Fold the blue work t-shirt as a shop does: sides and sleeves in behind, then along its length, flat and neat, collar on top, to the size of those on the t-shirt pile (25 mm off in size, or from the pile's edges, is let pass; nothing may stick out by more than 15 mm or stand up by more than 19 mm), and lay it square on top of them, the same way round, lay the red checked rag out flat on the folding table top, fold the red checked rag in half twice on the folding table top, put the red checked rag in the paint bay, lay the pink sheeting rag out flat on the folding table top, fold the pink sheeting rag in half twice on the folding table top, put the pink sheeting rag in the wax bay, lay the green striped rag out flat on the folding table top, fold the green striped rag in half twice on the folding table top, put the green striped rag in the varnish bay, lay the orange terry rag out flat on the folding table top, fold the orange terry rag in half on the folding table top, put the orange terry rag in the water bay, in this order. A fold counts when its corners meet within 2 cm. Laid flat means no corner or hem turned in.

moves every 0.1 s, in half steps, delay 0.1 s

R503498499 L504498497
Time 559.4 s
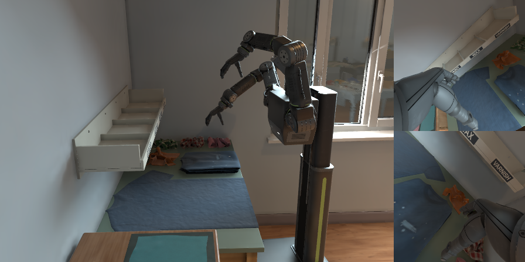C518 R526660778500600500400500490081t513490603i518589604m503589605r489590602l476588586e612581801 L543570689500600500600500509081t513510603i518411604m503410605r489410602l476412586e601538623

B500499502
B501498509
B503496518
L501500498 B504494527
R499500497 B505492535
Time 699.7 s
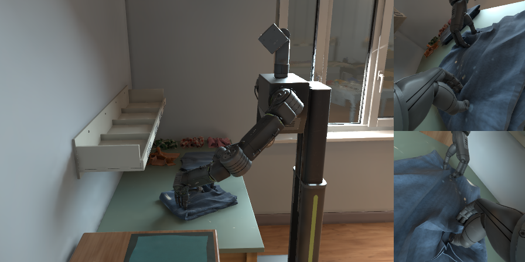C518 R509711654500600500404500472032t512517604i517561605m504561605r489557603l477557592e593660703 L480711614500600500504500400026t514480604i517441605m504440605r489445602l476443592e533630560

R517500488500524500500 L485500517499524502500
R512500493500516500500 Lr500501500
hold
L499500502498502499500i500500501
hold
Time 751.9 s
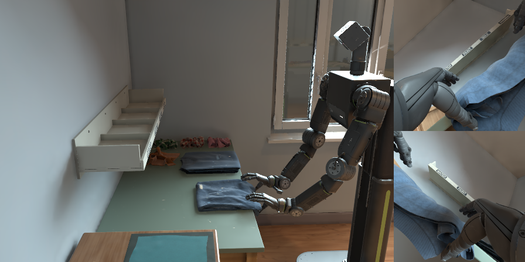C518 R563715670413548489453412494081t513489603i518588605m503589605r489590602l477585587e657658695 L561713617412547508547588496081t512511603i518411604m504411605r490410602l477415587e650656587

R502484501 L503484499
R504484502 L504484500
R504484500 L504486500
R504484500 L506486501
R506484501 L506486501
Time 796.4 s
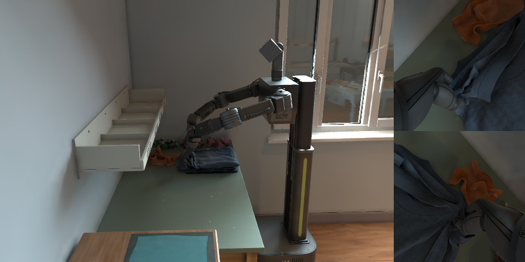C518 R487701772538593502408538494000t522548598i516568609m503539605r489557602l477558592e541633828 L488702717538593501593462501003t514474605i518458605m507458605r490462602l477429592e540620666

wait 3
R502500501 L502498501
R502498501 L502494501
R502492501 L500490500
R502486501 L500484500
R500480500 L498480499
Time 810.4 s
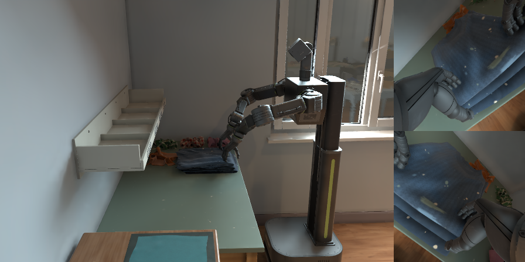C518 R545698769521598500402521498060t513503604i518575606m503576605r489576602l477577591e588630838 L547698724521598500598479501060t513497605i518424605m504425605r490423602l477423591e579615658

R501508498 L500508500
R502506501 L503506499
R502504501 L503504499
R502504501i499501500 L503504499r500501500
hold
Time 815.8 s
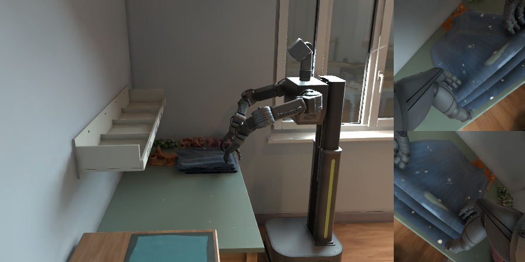C518 R549700770521598500402521498061t513503604i518576606m503575605r489576603l477577591e589632838 L550700724521598500598479501060t513497605i517425606m504425606r490424602l477422591e579617658

hold
hold
Li501500500m500499500
hold
Rm499498500
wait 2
Lm499499500
Ri500499499 Li499500500
Lr499500500
Rm500499499r501500499 Lm499498500
Rt500504500i500496500m501496500r500498499l500497501 L503500499t500498500i500502500m500502500r500502500l500502501
R504500500501500503500t500509500i500491500m501492500r500493500l500492501 L503500499499500502500t500492500i500508500m500508500r500508500l500507501
R504498500500500504500t500513500i500488500m500488500r500487500l500488501 L505498498498502504500t500488500i500512500m500512500r500512500l500511501
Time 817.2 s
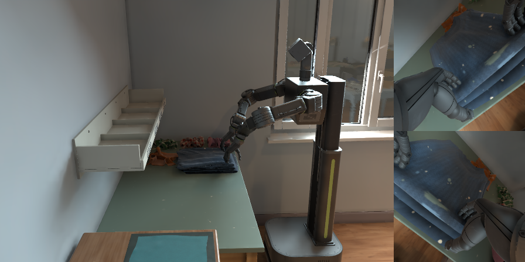C518 R549700770520598500402520498050t513508604i518571605m504571605r489572602l478571592e590632838 L550700724520598500598480501052t513493605i517428605m503428605r489428602l477427592e579617658

R507496499500500509500t500509500i500494500m500498500r500492500l499495500 L507496499499504511500t500493500i500508500m500508500r500508500l500507500
R509494500500500513500t500501500m500499500r500499500l499502499 L510494498500504515500t500491500m500502500r500505500l500504500
R509492500500500520500t500503500i500497500m500496500r500498500l500499499 L510492498501506521500t500501500i500502500m500502500l500500499
R508492502500502524500t500510499i500494500m500496500r500495500l500495500 L510492498501508522500t500497500i500503500m500503500r500503500l500503500
R508494502499502526500t500501500i500499500m500499500r500498500l500498500 L508494497502508525500t501489498i500508499m500505499r500506500l500506500
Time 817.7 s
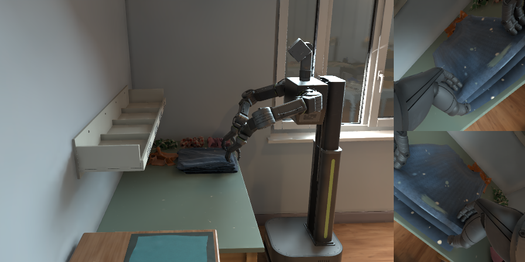C518 R549699770508600500400508499032t513518604i518562605m503564605r490564602l477565592e591633840 L551699723508600499600492497037t513485605i517436605m503436605r489436602l477434592e580618656

R508496502501500527500t500503500i500499500m500499500r500497500l500497500 L508496497501508527500t500498500i500502500m500502500r500501500l500502500
R506498501501500527500t500497500m500498500r500499500l500501500 L508498497503510528500t501491498i500505499m500503499r500504500l500504500e507510490
R506498501501500527500r500499500l500499500 L506498496503510528500t499505501i500498501m500500501r500498500l500498500
R506500501499500526500 L505500498503510526500i500498500
R506502501499500526500 L505502498503510526500
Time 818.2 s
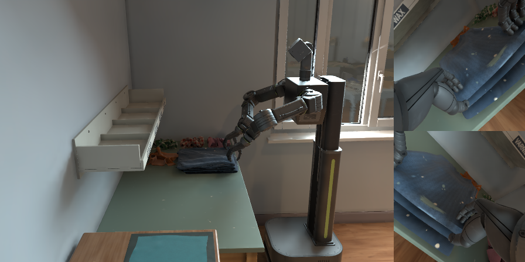C518 R550698770489599500401489499034t513516604i518563605m503563605r490563602l477564592e594636841 L551698723489599501599511490032t512483605i517438605m503438605r489437602l477436592e582620654

R504506502499500526500 L505504498503512526500t500502500
R502508501501500527500e508518497 L504508497503512526500
R500512500501500527500l500501500e507518494 L501512498504514524500
R498514499501500527500 L499514497506512525500e518534486
R496514500499500526500 L495514497506512525500e525542479
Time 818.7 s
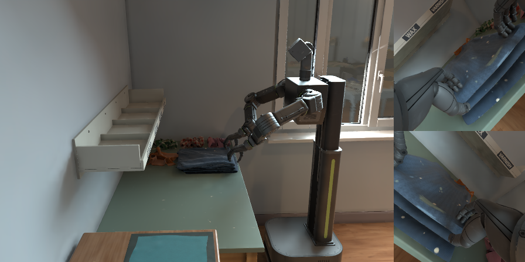C518 R549701770471596500404471499034t513516604i518563605m503563605r490563602l477565592e596640841 L550700723472596505594529482034t513484604i517437605m503438606r489437602l477435592e584625652

R491514500499500526500 L492514498505510527500e530550479
R487510500501500522500 L487510499505506522500e527546484
R485508500500500518500 L486508498503502517500e522536490
R485504500500500513500 L486504498503500512500
R489504499 L487502499
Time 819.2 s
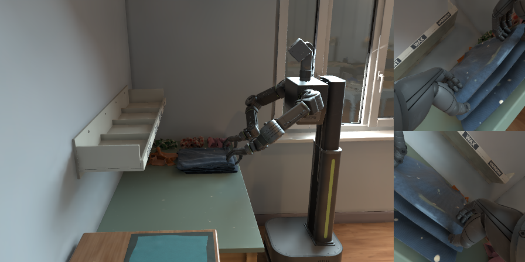C518 R546702770459591500409459499034t513516604i518563605m503563605r490563602l477565592e597643840 L547702723460591508589541480034t513484604i517437605m503438606r489437602l477435592e589633649

R494502499500500504500 L494500499502500505500
R496502500t500500501
hold
hold
hold
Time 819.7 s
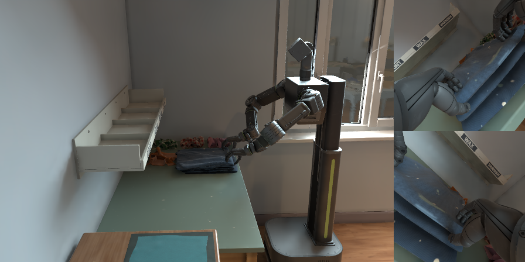C518 R545702770457590500410457499034t513516605i518563605m503563605r490563602l477565592e597643839 L546702722458590509588543480034t513484604i517437605m503438606r489437602l477435592e590634649

hold
hold
L500500500
hold
hold
L500498500
hold
Rt500499499
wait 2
R500500500t500504500i500496500m500496500r500495500l500495500 L500500500t500495500i500504500m500506500r500506500l500505500
R497500501 L498500499
Rm500496500r500495500l500495500 L496502500t500495500i500504500m500506500r500506500l500505500
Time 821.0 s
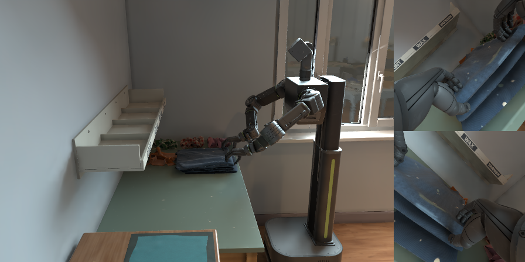C518 R545703770457590500410457499032t512516604i518561605m503561605r490560602l477563592e597644839 L546702722458590509588543480030t513482605i517439605m503440606r489440602l477438592e590634649

R495500502t500504500i500496500m500496500r500495500l500495500 L496502500t500495500i500504500m500506499r500506500l500505500
R495500502t500504500m500496500r500495500l500495500 L496504500i500504500m500506499r500506500l500505500
R493500501t500504500i500496500m500496500r500495500l500495500 L494504499t500495500i500504500m500506500r500506500l500505500
R493502501t500505500i500496500m500495500r500495500l500495500 L493504501t500495500i500504500m500505500r500506500l500506500
Rt500505500m500495500r500495500l500495500 L493504501t500494500i500505500m500505500r500506500l500506500
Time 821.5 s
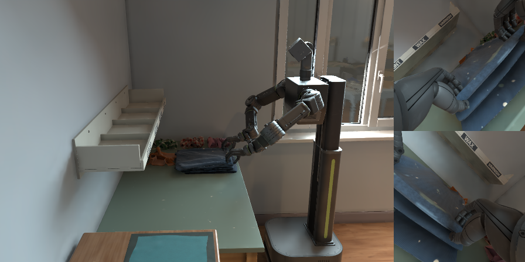C518 R543703770457590500410457499023t513520605i518556605m503555605r489554602l477555592e597643839 L545702722458590509588543480019t513478605i517445605m503448606r489448603l476445592e589634649

Rt500505500i500496500m500495500r500495500l500495500 Lt500493499m500506499r500506499l501506500
R497500501t500506500i500496500m500495500r500494500l500495500 Lt500493499i500505500m500506499r500507499l501506500
Rt500507500i500496501m500494500r500494500l500495500 Lt500493499i500506500m500506499r500506499l500506500
R500500500t500507500i500495500m500494500r500494499l500495500 Lm500507500r501506500l500506500
Rt500507499i500494499m500494499r500493499l500495500 Lt499498499i500507499m500501499r501506500l500506500
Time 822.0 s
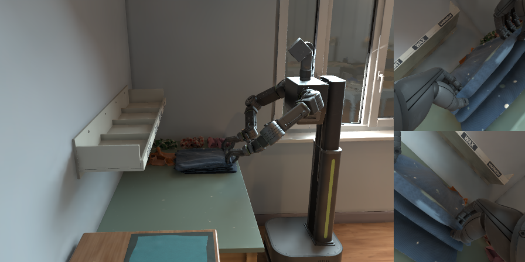C518 R542703770457590500410457499013t513525605i518551606m503550606r489547603l477548592e597643839 L544702723458590509588543480010t513474605i517449606m503452606r489456603l477455592e589634649

Rt500508499i500492499m500493499r500493499l500495500 Li500508499
Rt500504499m500493499r501493499l500495500 L503504499i500508499
Ri500493499m500493499r501494499l500496500 Lt500491498i500506498m501504499r500502499l500499500
Ri500491498m500497498 Lt501478493i499512495m501507498
Rt501519494i499490496m501494496 Lt503467485i499518491m501510496
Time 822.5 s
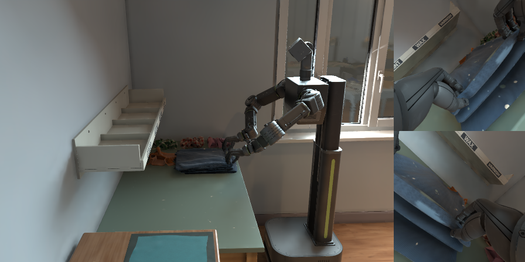C518 R542702770457590500410457499009t512525606i518547606m503545607r489542604l477541592e597643839 L544702723458590509588543480008t514474605i517453606m503454605r489458604l477459592e589634649

Rt503532487i498484493m501491495 Lt504464481i499520490m501510495l500500499
Rt505541479i497480489m501488494r502493496 Li499520490r501503499l500501500
Rr502492496 Lm500511495r502508496
Rr502492496 Li499521490
Rr501493496 Ll501501500
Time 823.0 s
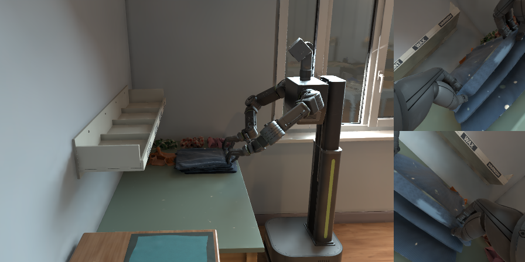C518 R542702771457590500410457498004t512529605i518546606m503545606r489542604l477540592e597643839 L544702723457590509588544480002t516468604i518453606m504455605r489459603l476459592e589634649

Lt502467482i498522490m501511495r501506497
hold
hold
Lt502467481i499523489m498511494
hold
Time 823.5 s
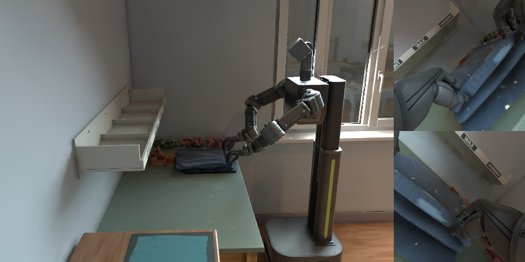C518 R542702771457590500410457498004t512529605i519546606m503545606r488542603l477540592e597643839 L544702723457590509588544480001t516468604i517453606m505456605r489461602l477460592e589634649

Lm499511494
Ri497478490 Lt501466481m503510495
hold
hold
Ri497478489m501487493 Li498524489m502511495
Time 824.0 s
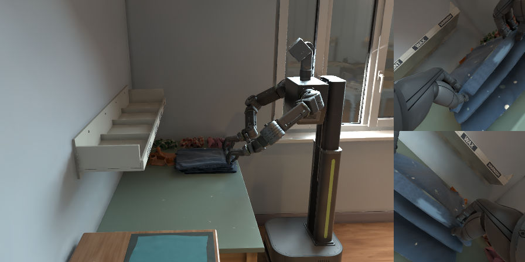C518 R542702770457590500410457498004t512529605i518546606m503545606r488542603l477540592e597643839 L544702723457590509588544480000t517468604i517453607m502457605r489461602l477460592e589634649

Rt505538479
hold
Rm497488494
Lt500465480
hold
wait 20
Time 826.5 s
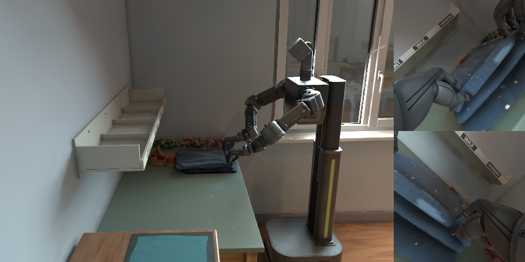C518 R543702771457590500410457499004t513528605i519545606m507544606r488541602l477540592e597643839 L544702723457590509588544480000t518469605i519454607m506458605r489462601l477460592e589634649

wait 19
R503504499 L504504500
R507504499
R509504500 L509504500
R513504500 L511504501
R515502500 L515504500
R518502500 L516504499
R518502500 L518504500
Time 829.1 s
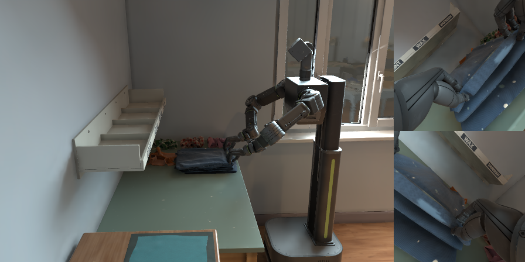C518 R544702770457590500410457499004t513528605i519546606m508544606r488541602l477540592e598644840 L545702723457590509588544480000t519469605i519454607m506458605r489462601l477460592e590635649

R518504500 L515504500
L513504500
R511502501
hold
hold
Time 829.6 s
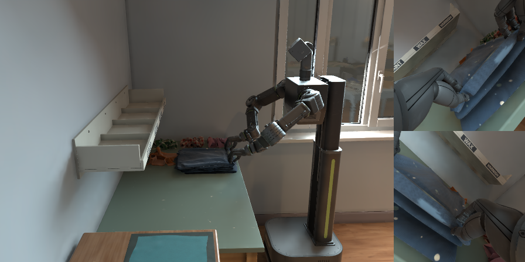C518 R546702771457590500410457499004t513528605i519545606m508544606r488541602l477540592e598644840 L546702723457590509588544480000t519469605i519454607m506458605r489462601l477460592e590635649

hold
hold
hold
R504504500
L504502500
hold
L504504500
hold
L504504500
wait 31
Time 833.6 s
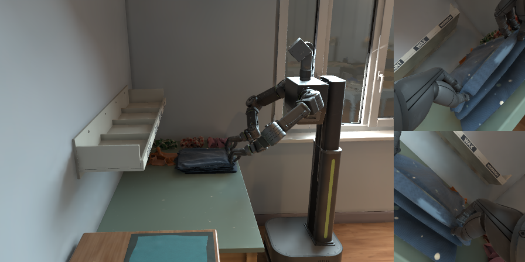C518 R546702770457590500410457499004t513528605i519545606m508544606r488541602l477540592e598644840 L547702723458590509588543480000t519469605i519454607m506458605r490463601l477460592e590635649

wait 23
R502500501 L503502499
L504500497
R504496500 L505496498
R509496500 L507494499
R513496500 L511496501
R515496500e511510505 L513498500
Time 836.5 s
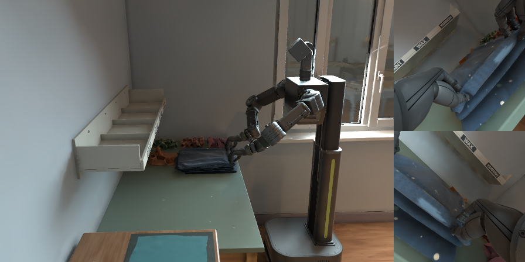C518 R547702771457590500410457499004t513528605i519545606m508544606r488541602l477540592e599644841 L547701722458590509588543480000t519469605i519454607m506458605r490463601l477460592e590635648

R513498500e515514505 L513500500
R511498501e515516505 L511500501
hold
hold
hold
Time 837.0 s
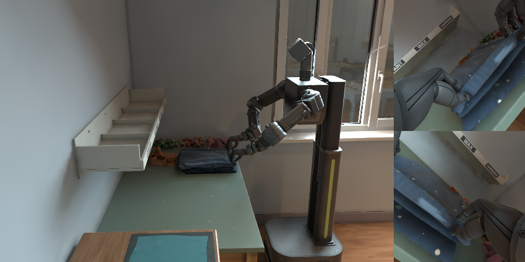C518 R549701771457590500410457499004t513528605i519545606m508544606r488541602l477540592e601646842 L549701723458590509588543480000t519469605i519454607m506458605r490463601l477460592e591635648

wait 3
Rt504534483i498482492m497490495r502497499l499502500 Lt499469483i497519491m498508496r500499500l499498500
Rt501515494i499498498m496502499r500509501l497510502 Lt496487494i499503498m498496500r499490502l497488502
Rt500492499i500515500m497517500r500520501l498524501 Lt494511499i499485499m498480501r499474502l498478501
Rt500482500i501521499m498521499r500522500l500525500 Lt494521500i499479500m499476501r500475501l500477500
Rt500478500i500520498m498519498r501518499 Lt494524500i499483498m500479499r500479500l502482498
